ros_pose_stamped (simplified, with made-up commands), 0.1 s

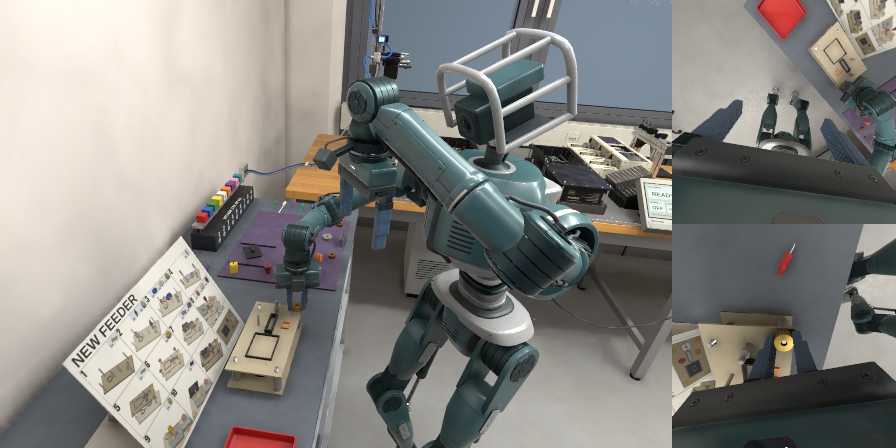R 413 -179 85, 0 0 -100, -96 27 0, 24. L 403 105 476, 0 0 -100, 0 -100 0, 110. Base. Camera 721 656 824, -39 -79 -48, -91 41 5
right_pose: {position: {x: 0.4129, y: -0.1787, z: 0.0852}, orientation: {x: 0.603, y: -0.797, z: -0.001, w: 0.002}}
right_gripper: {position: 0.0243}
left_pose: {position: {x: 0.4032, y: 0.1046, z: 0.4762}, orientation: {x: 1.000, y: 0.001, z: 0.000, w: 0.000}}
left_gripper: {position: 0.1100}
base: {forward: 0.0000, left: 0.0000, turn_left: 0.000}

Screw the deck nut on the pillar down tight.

right_gripper: {position: 0.0393}
left_pose: {position: {x: 0.4033, y: 0.1047, z: 0.4759}, orientation: {x: 1.000, y: 0.001, z: 0.000, w: 0.000}}
base: {forward: 0.0000, left: 0.0001, turn_left: 0.000}
